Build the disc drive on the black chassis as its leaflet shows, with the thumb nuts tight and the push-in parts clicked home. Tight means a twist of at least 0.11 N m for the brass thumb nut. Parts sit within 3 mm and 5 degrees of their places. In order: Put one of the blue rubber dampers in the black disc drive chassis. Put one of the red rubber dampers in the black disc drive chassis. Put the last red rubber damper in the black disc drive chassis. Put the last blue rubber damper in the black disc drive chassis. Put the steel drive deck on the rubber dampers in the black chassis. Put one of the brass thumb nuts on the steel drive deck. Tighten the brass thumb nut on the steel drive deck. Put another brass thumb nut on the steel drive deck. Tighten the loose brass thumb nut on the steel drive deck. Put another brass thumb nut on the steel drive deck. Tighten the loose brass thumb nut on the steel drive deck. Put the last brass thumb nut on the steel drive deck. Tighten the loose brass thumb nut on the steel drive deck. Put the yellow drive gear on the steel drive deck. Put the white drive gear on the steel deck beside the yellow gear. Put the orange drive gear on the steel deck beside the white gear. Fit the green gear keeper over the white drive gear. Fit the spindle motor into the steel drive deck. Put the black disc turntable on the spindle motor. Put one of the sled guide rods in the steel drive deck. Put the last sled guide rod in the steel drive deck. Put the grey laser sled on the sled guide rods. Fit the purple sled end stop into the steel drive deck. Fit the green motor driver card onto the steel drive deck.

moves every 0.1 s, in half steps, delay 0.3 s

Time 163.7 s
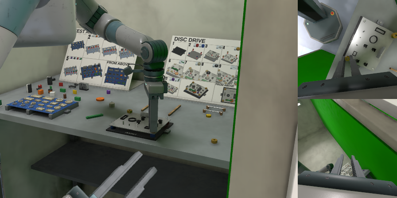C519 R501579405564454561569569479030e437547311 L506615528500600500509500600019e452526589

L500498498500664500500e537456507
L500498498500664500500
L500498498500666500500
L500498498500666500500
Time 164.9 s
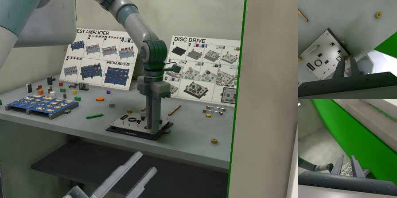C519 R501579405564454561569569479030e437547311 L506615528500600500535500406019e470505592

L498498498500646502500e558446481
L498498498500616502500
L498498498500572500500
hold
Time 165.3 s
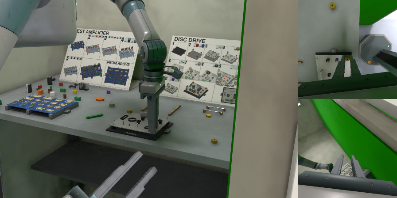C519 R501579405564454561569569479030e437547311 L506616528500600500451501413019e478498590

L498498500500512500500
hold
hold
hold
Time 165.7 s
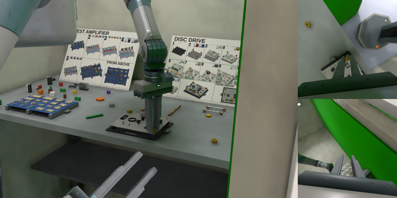C519 R501579405564454561569569479030e437547311 L506616528500600501421500439019e481494588

L498498498500466500515
L498498498500430500509
L498498498500392500500
L498498500500372500500
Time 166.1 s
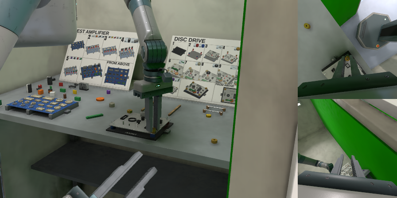C519 R501579405564454561569569479030e437547311 L506616528500600501421500438020e481494588

L500498502500360498500
L500498502500354498500
L498500500500352498500
L498500500500352498500
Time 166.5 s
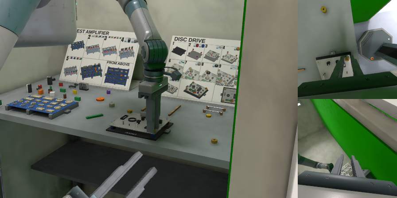C519 R501579405564454561569569479030e437547311 L506615528500600500463500407028e477499590

L498500500500352498500
L498498500500354498500e464538501
L498498500500362500500
L498498500500384500472
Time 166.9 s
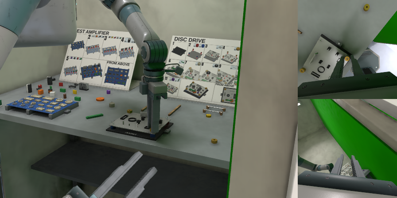C519 R501579405564454561569569479030e437547311 L506615528500600500550500413028e467508592

L498498500500448500500
L498498500500520500500
L500498500500584500500
L500498498500618500500
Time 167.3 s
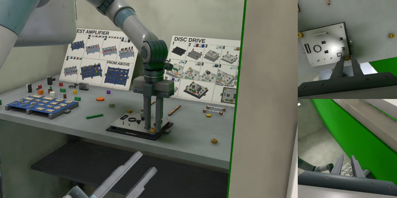C519 R501579405564454561569569479030e437547311 L506615528500600500592500461019e463513592

L500498498500624500500
L500498498500616500500e534466497
L500498498500608500500
L500498498500604500500
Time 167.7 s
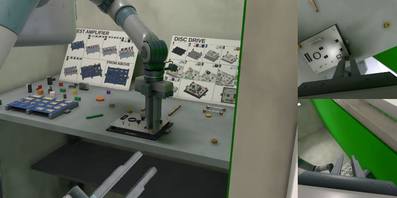C519 R501579405564454561569569479030e437547311 L506615528500600500562501421018e466509592

L498498498500602500500
L498498498500602500500
L498498498500602500500
L498498498500602500500
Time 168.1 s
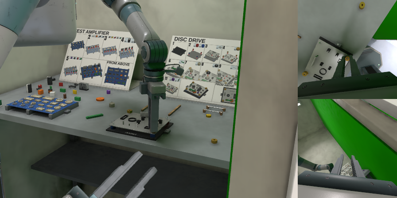C519 R501579405564454561569569479030e437547311 L506615528500600501509501400019e471504591

L498498498500602500500e537462491
L498498498500600500500
L498498500500588502500
L498498500500572502500
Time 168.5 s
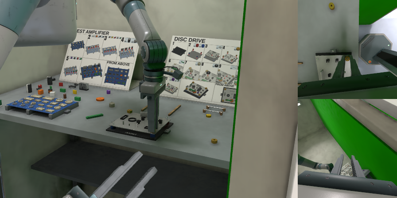C519 R501579405564454561569569479030e437547311 L506616528500600501462501408019e474501590

L498498500500548500500
L498498500500526500500
hold
hold
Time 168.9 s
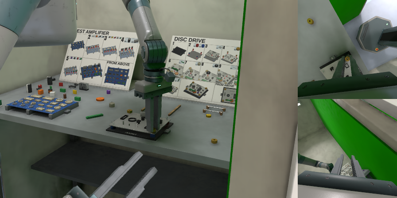C519 R501579405564454561569569479030e437547311 L506616528500600500423500437019e481495588

hold
hold
L498498500500500500514
L498498500500500500509
hold
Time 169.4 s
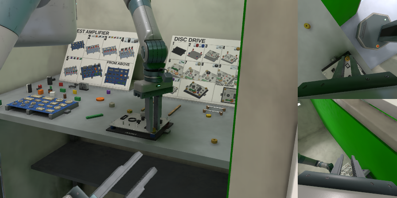C519 R501579405564454561569569479030e437547311 L506616528500600500420500440019e481494588

hold
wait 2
L498498500500474500500
L498498500500444500500
L498498500500408500500
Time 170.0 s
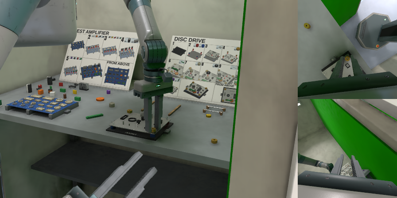C519 R501579405564454561569569479030e437547311 L506616528500600500420500440028e481494588

L498498500500386500500
L498498500500384498500
L498500500500396498500
L498500500500430498500
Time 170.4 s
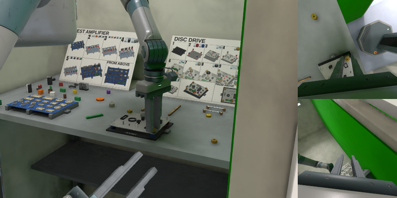C519 R501579405564454561569569479030e437547311 L506615528500600500442500419028e479496589

L498500500500462500500
L498498500
hold
hold
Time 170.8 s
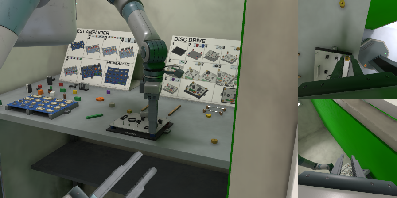C519 R501579405564454561569569479030e437547311 L506615528500600500492500400028e472503591

hold
L498498500500500500472
hold
hold
hold
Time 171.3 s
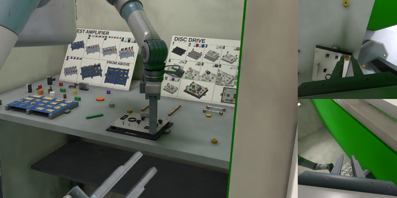C519 R501579405564454561569569479030e437547311 L506615528500600500494500400027e472503591

L500498498500506498500
L500498498500520498500
L500498498500532500500
L498498498500542500500
L498498498500540500500
